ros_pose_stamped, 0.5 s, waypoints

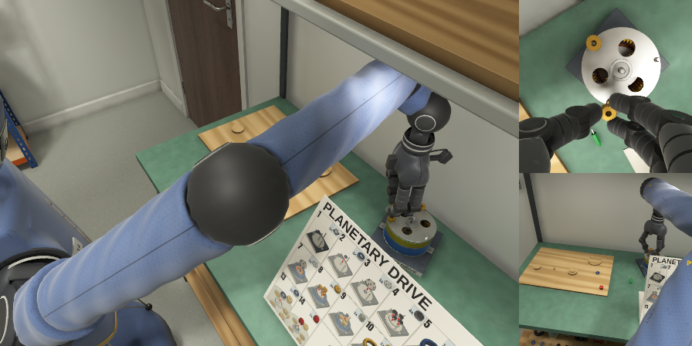R 855 -381 139, 0 1 -100, -45 -89 -1, 5, tips 0 -15 176, 15 13 178, -15 13 178. Base. Camera 293 -747 844, 34 62 -71, 87 -49 -2
pose: {position: {x: 0.8547, y: -0.3810, z: 0.1387}, orientation: {x: -0.972, y: 0.234, z: 0.000, w: 0.003}}
gripper: {position: 0.0054}
thumb: {thumb_x: 0.0000, thumb_y: -0.0150, thumb_z: 0.1758}
index: {index_x: 0.0152, index_y: 0.0131, index_z: 0.1777}
middle: {middle_x: -0.0152, middle_y: 0.0129, middle_z: 0.1778}
base: {forward: 0.0000, left: 0.0000, turn_left: 0.000}

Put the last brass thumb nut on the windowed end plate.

pose: {position: {x: 0.8814, y: -0.4608, z: 0.1446}, orientation: {x: -0.999, y: 0.043, z: -0.001, w: -0.001}}
gripper: {position: 0.0000}
thumb: {thumb_x: 0.0000, thumb_y: -0.0034, thumb_z: 0.1709}
index: {index_x: 0.0152, index_y: 0.0034, index_z: 0.1739}
middle: {middle_x: -0.0152, middle_y: 0.0041, middle_z: 0.1746}
